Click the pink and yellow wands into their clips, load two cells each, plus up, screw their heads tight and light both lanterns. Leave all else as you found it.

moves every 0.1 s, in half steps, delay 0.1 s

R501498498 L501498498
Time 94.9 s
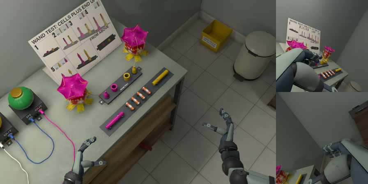C561 R566744354438513577578509562081t513490603i518589604m503589605r489590602e627719270 L456742321585522547546509412081t513510603i518411604m503411605r489410602e404779229

R501496498 L501494498
R501484498e500486500 L501484498e500484500
R502470497e500470503 L502470497e500470500
R502456497e502458501 L502456497e500458500
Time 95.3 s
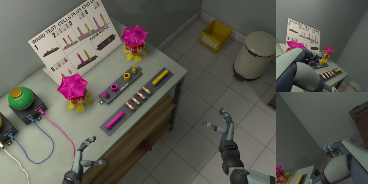C561 R566742354438513577578509562081t513490603i518589604m503589605r489590602e627719270 L456740321585522547546509412081t513510603i518411604m503411605r489410602e404777230

R502448497e501456498 L502446497e499452504
R501444498e501454496 L503444500e498448506
R503452500e500458500 L503452500e499454502
R503458500e499458502 L501458498e500458500
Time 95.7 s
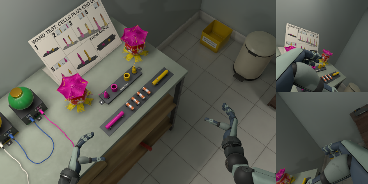C561 R566731354438513577578509562081t513490603i518589604m503589605r489590602e627709270 L456729321585522547546509412081t513510603i518411604m503411605r489410602e404767230

R502458497e500458500 L502456497e500458500
R502458497e500458500 L502456497e500458500
R502456497e499458502 L502456497e500458500
R501456498e499458502 L502456497e500456500
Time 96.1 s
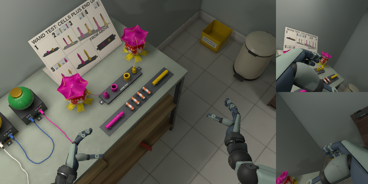C561 R566722354438513577578509562081t513490603i518589604m503589605r489590602e627700270 L456720321585522547546509412081t513510603i518411604m503411605r489410602e404758230

R501460498e499460502 L501460498e500460500
R501462498e500460503 L503462500e501462498
R502472497e498460506 L501470498e502466494
R502486497e498474506 L502484497e502480494
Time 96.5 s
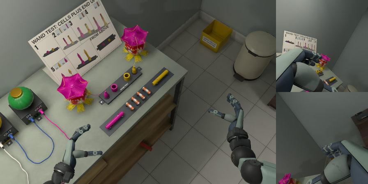C561 R566713354438513577578509562081t513490603i518589604m503589605r489590602e627691270 L456712321585522547546509412081t513510603i518411604m503411605r489410602e404750230

hold
hold
hold
hold
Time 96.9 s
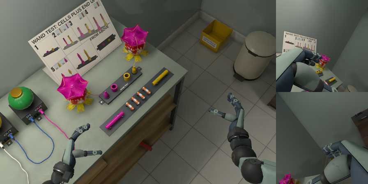C561 R566713354438513577578509562081t513490603i518589604m503589605r489590602e627688270 L456711321585522547546509412081t513510603i518411604m503411605r489410602e404747229

hold
B502497503
B506492510
B512484520
B518476529
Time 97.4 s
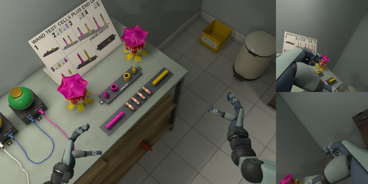C561 R565712355437513576577508563081t513490603i518589604m503589605r489590602e628688273 L456711321585522548547509412081t513510603i518411604m503411605r489410602e406747229

B523469538
R506500502 B528463546
B533458552
R500498500 B537454558
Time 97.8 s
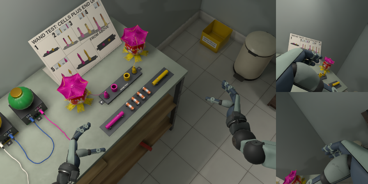C561 R563713368429513569570509571081t513490603i518589604m503589605r489590602e634688293 L458711323579522557556509418081t513510603i518411604m503411605r489410602e417747226

B541450563
B543447567
B545445570
B544445570
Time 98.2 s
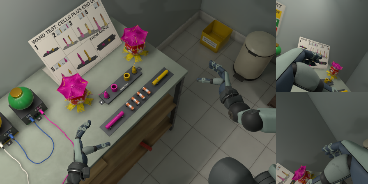C561 R555712390418513555556508582081t513490603i518589604m503589605r489590602e638688329 L460711326568522570571509430081t513510603i518411604m503411605r489410602e438747223

B543446568
B543446568
B541450564
B538454559
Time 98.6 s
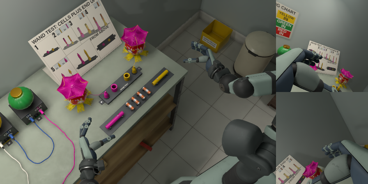C561 R542713413408513537538509592081t513490603i518589604m503589605r489590602e635688369 L462711330552522583583509446081t513510603i518411604m503411605r489410602e461747225

B534457554
B529462547
B523469538
B518476530
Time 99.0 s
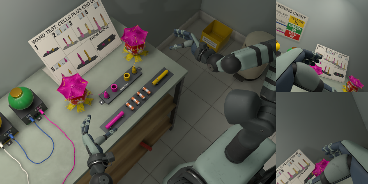C561 R528713429403513522523509597081t513490603i518589604m503589605r489590602e628688400 L463711335538522590591509460081t513510603i518411604m503411605r489410602e479747230

B513483521
B507492511
hold
hold
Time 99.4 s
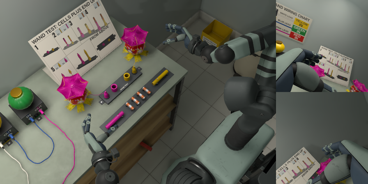C561 R522713434402513515516509598081t513490603i518589604m503589605r489590602e623688412 L463711336532522592593509466081t513510603i518411604m503411605r489410602e486747233

hold
hold
hold
R503500502
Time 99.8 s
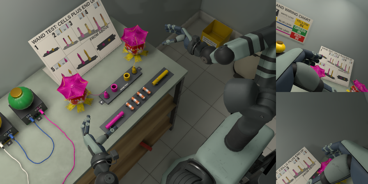C561 R522712433402513515516508598081t513490603i518589604m503589605r489590602e623688412 L462711335532522592594509466081t513510603i518411604m503411605r489410602e485747232

Lr500501500
Li501500500m501500500r500517501
L504498498i502500500r501544490
Lm502500500r502554465
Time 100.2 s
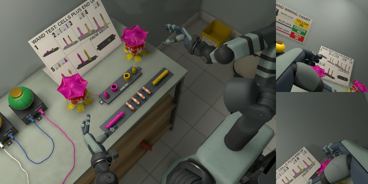C561 R522713433402513515517509598081t513490603i518589604m503589605r489590602e623688412 L462711335532522592593509466081t513510603i518411604m503411605r489413603e485747232

Lr502539456
hold
hold
Lr500501494
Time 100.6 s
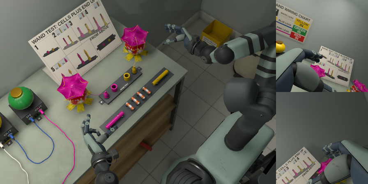C561 R522713433402513515516509598081t513490603i518589604m503589605r489590602e623688412 L462711335532522592594509466081t513510603i520411604m505411605r491467562e485747232

Lr500500496
Rr500499500
Ri501500500m501500500r500483501
Ri502500500r501456489
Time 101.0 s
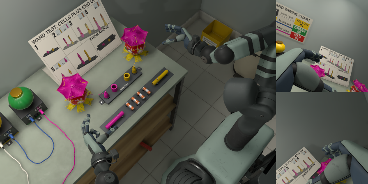C561 R522713433402513515516509598081t513490603i518589604m503589605r489590602e623688412 L462711335532522592594509466081t513511603i520411604m505411605r492467556e485747232

Rm502500500r502446464
Rr502462455
Rr501485464
hold
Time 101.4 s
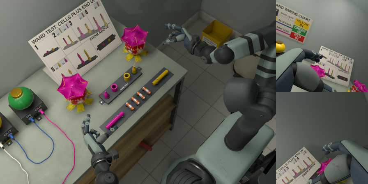C561 R522713433402513515517509598081t513490603i520589604m505589605r491535573e623688412 L462711335532522592594509466081t513511603i520411604m505411605r492467556e485747232

Rr500500494
R501502498501500498500t500501501i500498501m500498500 L503500502t500498501i500502501m500502500
R496516499505498489500t500504501i500496501e487506511 L504508522493502503500t500496501i500504501
R488536499512496477500t500513503i500491502m500493501r500500498e476512520 L506522546485502504500t500488503i500508502m500506501r500499498
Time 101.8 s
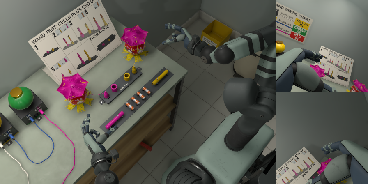C561 R522713433402513515517508598081t513489603i520589604m505589605r491534556e623688412 L462711336532522592594509466081t513510603i520411604m505411605r492467556e485747232

R480556500518492464500t500504501i500496500m500498500r501500500e464510519 L509538570477502505500t500499500i500503500m500502500r500499500
R476570500524488456500t500503500i500497500m500495500 L514550584470502508500t500498500i500502500m500505500
R480576498526488450500t500500499i500497499m500496499r500500501 L517560586466504510500t500499499i500502499r500500501
R482576494526486450500t500502500i500496500m500495500 L519566580466504513500t500496500i500504500m500504500
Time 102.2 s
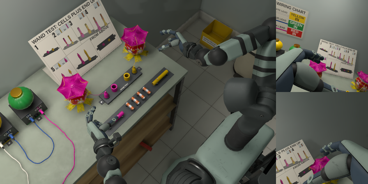C561 R517725433407535513511492599075t513496605i520582605m505585606r492534555e616690415 L464719349532538587593507463076t513505605i520417605m505415606r492466555e479737239

R486576492526484450500t500506500i500496500m500495500 L520572576465502514500t500495500i500505500m500505500
R489578492526482450500t500508499i500495500m500494500 L520578571464502519500t500495500i500505500m500506500
R493578493525482451500t500509499i500495500m500491500 L521582564461502524500t500495500i500505500
R494578491525480451500t500509499i500494500m500494500 L521588560456502530500t500494500i500506500m500505500
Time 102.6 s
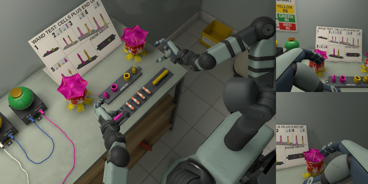C561 R514742432425564514494472596063t513502605i520577605m505578605r492534555e606689415 L467735365528562573591507459065t513500605i520422605m505421605r492466556e472723254

R499578492524478453500t500504500i500495500m500493500e457518509 L518590550456504535500t500493500i500505500m500507500
R501578491524476453500t500504500i500494500m500494500e456520510 L516594539454506541500i500506500
R505580489524476453500t500505500e454518506 L511596525456508545500t500493500i500507500m500508500e497470618
R507580487524474453500t500504500i500495500m500495500 L507598515458510549500t500496500i500505500m500505500e502482617
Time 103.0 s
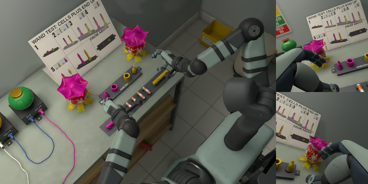C561 R514760431449584517467462587048t513509604i519570605m505570605r492534555e596692416 L470756375511587548587515453052t513493605i519429605m505428605r492466556e469710277

R509576487521474456500t500504500i500495500m500495500 L499594504463512548500t500496500i500505500m500505500e515482607
R511568488521476461500t500504500i500495500 L496584499467514546500t500496500i500505500m500505500e522482597
R510554490517480470500t500508499m500496499r500500499 L495564497476512537500e522488580
R507538493511486478500t501522495i499490498m500490497r500500498 L498546496484510526500t500496500m500503500e520492561
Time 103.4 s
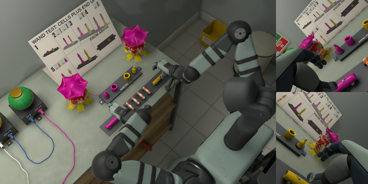C561 R516777429474593525440464572037t513514604i519564605m505564605r492534555e587696417 L468776377482596523575529440040t513488605i519435605m505434605r492466556e471706300

R505520493505492486500t500500501i500499500m500499500r500500501 L498524496492506514500t500491499i500505500m500505499r500500499
Rt500495501m500502501r500500501 L500506497497502505500t500499500i501500500m500501500r500501500
R502500497500500500500i501504501 Lt499500500i500499500
L503498500t500502500
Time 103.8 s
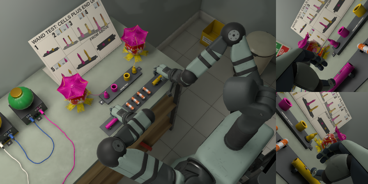C561 R517782428483594529432468566026t513522604i519560605m505560605r492534555e583697417 L467782376470594516568533434029t513481604i520440605m505439605r492466555e474705308

Lt500501500i500499500
Lr500499500
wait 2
R502496497 L502498497
hold
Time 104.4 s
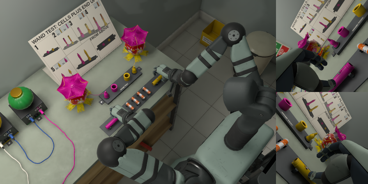C561 R517782428483594529432468566033t513516604i520562605m505563605r492534556e583697417 L467782376471594516568533434033t513484604i520438605m505438605r492466555e474705308

hold
hold
R502508504t500501500m500499500 L503506502t500499500i500501500m500501500
R501518508502500501500i500499500m500498500 L503516507500498503500
R501526513 L501526508t500495499i500503499m500503499
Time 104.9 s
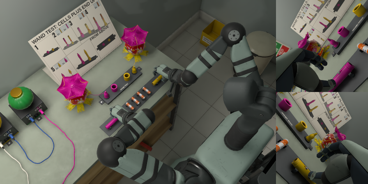C561 R517783428483594529432468566033t513516604i520562605m505562605r492534556e583698417 L467783376471594516568533434033t513483604i520438605m505438605r492466555e474705308

R499530512t500501500 L499528509t500499500i500501500m500501500
R500530510i500499500 L498528503500498500500
R501526506 L499524502
R500522503 L500520500
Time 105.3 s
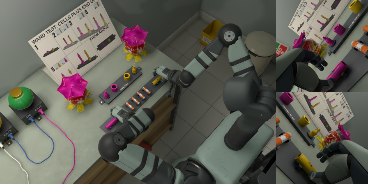C561 R517789431482594529432467566031t513518604i520561605m505561605r492534556e581702419 L467788378470594516569533435029t513481604i520439605m505440605r492466555e474708313

R500518500 L500516500
R500512500 L500512500
R500506500t500502500i500498500m500498500 L500506500t500499500i500502500m500502500
R501504498t500505500i500495500m500495500 L501502498t500496500i500505500m500505500
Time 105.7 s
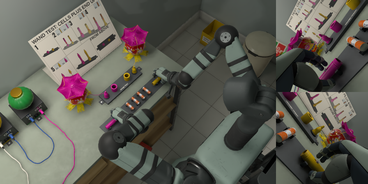C561 R516793431482594529432467565030t513518604i520560605m505561605r492534556e579705420 L466792379470594516569533435030t512482604i520439605m505439605r492466555e473711315

R501502498i500495500 L501502498i500505500m500505500
Rt500505500i500495500m500495500 Lt500496500i500505500m500505500
Rt500504500i500495500m500495500 Lt500496500i500505500m500505500
Rt500504500i500495500m500495500 Lt500496500i500505500m500505500
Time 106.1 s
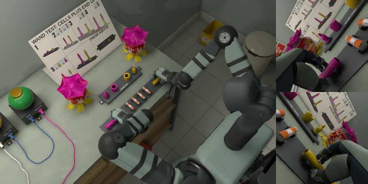C561 R516794432482594529432467566021t513522605i520555605m505556605r492534556e579705421 L466793379469594516569533435022t513478604i520444605m505444605r492466555e473711316

Rt500504500i500495500m500495500 Lt500496500i500506500m500505500
R501496498t500503499i500498499m500499499 L503496500t500500499i500502500m500501500
R501478498493500510500t500511497i499495498m500496498r500500498 L503478500510498493500t501493498i499504499m500504498r500500499
R500458497483502520500t501518494i499492497m500493496 L504458501522496484500t501485495i498507497m500507496r500500497
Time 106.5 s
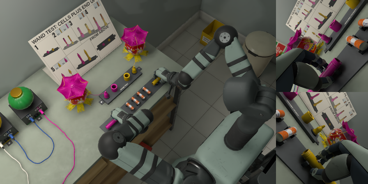C561 R516794432482594529432467566016t513523605i520552606m505552606r492534556e579705421 L466793379470594516569533435016t513477605i520448606m505448606r492466555e473711315

R492444497473506530500t502520493i498491497m500491496r500500497 L503444510535496476500t502480493i498509496m499509495
R480440498466506540500t502520493i498490497m499490496 L502442521541494470500
R465446497463506545500r500500498e576528535 L496448534546492467500t502481494i499509497r500500498
R458454500463508545500r500500498e554538531 L495456541546492467500r500500498
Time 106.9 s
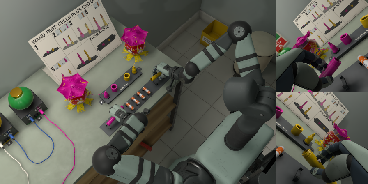C561 R513783431463592514441466573014t513526604i520552605m506552605r492534553e594704426 L467783382484592536576534445014t513475604i519449605m505449605r492466553e469710301

R456460500463508545500r500500498 L494458543548492468500r500500498
R456462500463506545500 L496460544548492468500r500500498
R456464500463506545500r500500498 L496464544548492468500e484546478
R453470501463508545500 L496468546546492467500m500509497r500499498e484550488
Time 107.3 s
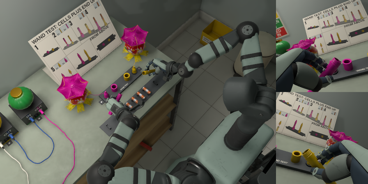C561 R503774431435576493456470585014t513525604i519552605m505552605r492534551e604712431 L466774392502576565587530461014t513475604i520449605m504449605r492466551e465717291

R447478502463508545500 L491476550546492467500
R446486503466508544500r500501498 L488482551548492468500
R442492505465508546500 L486490554548492468500t501482494m500509496r500499498
R443498508465508546500 L486496557547492469500
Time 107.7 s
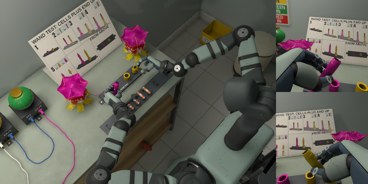C561 R491768431414548481469482594014t513525604i519552605m505552605r492534549e602721435 L465768403514548586595518475014t513475604i520448605m505449605r492465549e462727291

R449504510468506541500 L486502551543492471500
R456508510473506535500r500501499 L485508541536494477500
R469508509481504523500 L487508528526496484500
R485508507490502515500 L492508514516498492500
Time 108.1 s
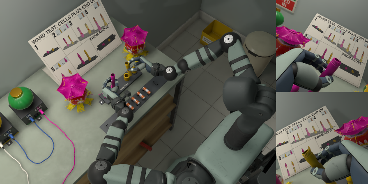C561 R480768434404516478477497597014t513525604i519552605m505552605r492535547e592733435 L462767415516518597598504483014t513475604i520449605m505449605r492464547e462738300

R496504502 L497502505508498496500
hold
hold
hold
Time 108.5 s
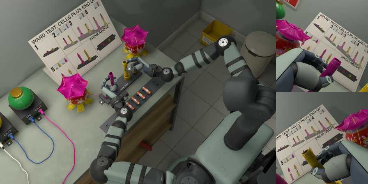C561 R477769435403509478478500598014t513525604i519552605m505552605r492536547e589736435 L460768417516510598599501484014t513475604i520449605m505449605r492464547e462741303

hold
R503500502 L503500500500500503500
R504502505500502503500 L504500501500502503500
R503504502 L504502501500502503500
R501506498 L503504500
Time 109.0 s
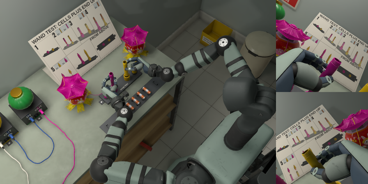C561 R478769436403508479479500598014t513525604i519552605m505552605r492536547e589737435 L460768417516510598599502484014t513475604i520449605m505449605r492464547e462741303

R501506498 L502508497
R501508498 L502510497
R501510498 L503510500
R501510498 L503510500
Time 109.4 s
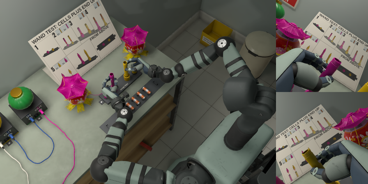C561 R477771436402508479479499598014t513525604i519552605m505552605r492536547e589738435 L461770417516510598599503483014t513475604i520449605m505449605r492464547e462742304

R503510500 L501510498
R504510498 L501510498
R502510497 L501512498
R501510498 L501510498
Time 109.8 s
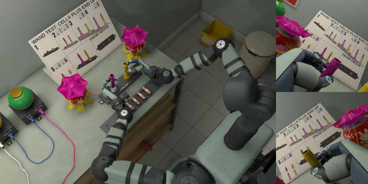C561 R478774436403508479479499598014t513525604i519552605m505552605r492536547e588739435 L461773417516510598599503483014t513475604i520449605m505449605r492464547e462743305

R501510498 L501510498
R501510498 L501510498
R501512498 L502510497
R501510498 L501510498
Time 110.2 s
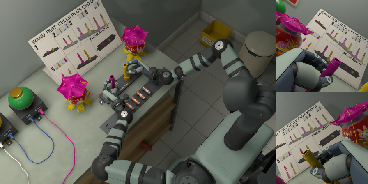C561 R477776436402508479479499598014t513525604i519552605m505552605r492536547e587741435 L461775418516510598599503483014t513475604i520449605m505449605r492464547e463744306

R501510498 L501510498
R503510500 L503510500
R504510498 L503510500
R502510497 L503510500
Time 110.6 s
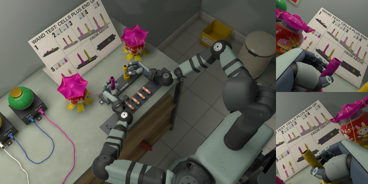C561 R477779436402508479479499598014t513526604i519552605m505552605r492536547e586742434 L461778418516510598599503483014t513475604i520449605m505449605r492464547e463746306

R501510498 L501510498
hold
hold
R501504498t500515495i499492497m500493497 L501504498t499486496i499508497m500507497
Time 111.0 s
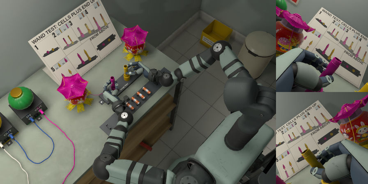C561 R478779436402507479479499598014t513526604i519552605m505552605r492536547e586743434 L461778418516509598599503483014t513475604i520448605m505449605r492464547e463746307

R501502498t500505499i500497499m500498499 L501500498t500495499i500503499m500502499
R501500498t500499500i500501500m500501500 L501498498t500501500i500499500m500499500
R506496499501498498500 L502496494499502502500
R522492504510490497500t500499500i499501500m500501500 L497492476497510510500t500501500i499499500m500499500
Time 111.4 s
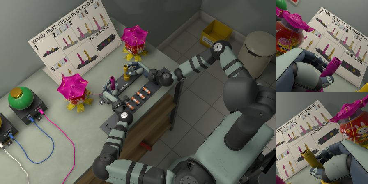C561 R478779436402508479479499598016t513524605i520553606m505553605r492536547e586743434 L461778418516510598599503483016t513476604i520447606m505447606r492464547e463746307

R541488507522480496500t500501500m500499500 L494486457495520521500t500499500
R551486504535468496500t500499500i500501500m500501500e548480512 L497484449492530531500t500502500i500499500m500498500
R544486497541460495500t500496500i500505500m500505500r500499504e543482509 L504486454491538540500t500504500i500495500m500494500r500501504
R530492489545458493500t499496500i501505500 L510492465490542545500t499504500m500495500r500502505
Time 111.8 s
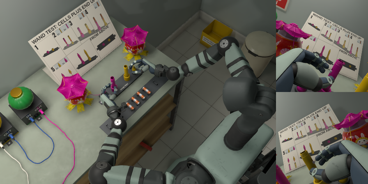C561 R486777436408517465462482591017t513524605i519554606m505553605r492536547e593739436 L460776409530519594592519467018t513477604i520446606m505446606r492464547e461742299

R517496480546458494500r500500506 L516494477490544545500r500502506
R510496475546458494500r500499505 L519496484490544545500r500501505
R507496473546456494500r500499504 L521496488490544545500
R507496470547456492500 L524496487489544546500r500500502e503474502
